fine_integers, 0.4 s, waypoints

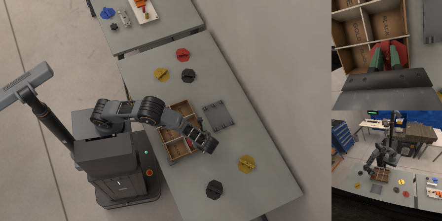R -77 -432 91, 52 12 -85, 21 -98 -1, 20. Base. Camera -542 -162 1613, 38 -8 -92, -18 -98 2
-7668,-43151,9078,-29414,-3148,-8460,1978,0,0,0

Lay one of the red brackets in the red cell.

-7821,-43309,8401,-29407,-3214,-8443,40,-8,0,0
